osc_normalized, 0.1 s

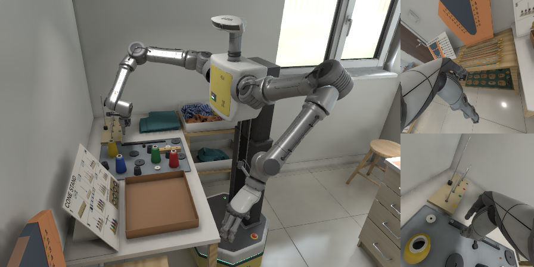R 567 -345 130, 6 -5 -100, -25 -97 3, 12, tips 15 30 134, 17 71 136, 7 47 78, -11 43 71. L 378 619 213, 0 0 -100, -92 -40 0, 104, tips 9 10 133, 25 -112 135, 6 -113 135, -11 -113 131. Base. Camera 784 1188 948, -37 -79 -49, -91 42 2

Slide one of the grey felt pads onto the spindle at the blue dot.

[-0.049, 0.110, -0.069, 0.011, -0.012, 0.012, 0.76, 0.000, 0.000, 0.000, 0.000, 0.000, 0.000, -0.006, 0.000, 0.007, 0.000, 0.000, 0.000, 0.000, 0.000, 0.000, 0.000, 0.000, 0.000, -1.00, 0.000, 0.000, 0.000, 0.000, 0.000, 0.000, 0.000, 0.000, 0.000, 0.000, 0.000, 0.000, 0.000, 0.000, 0.000]
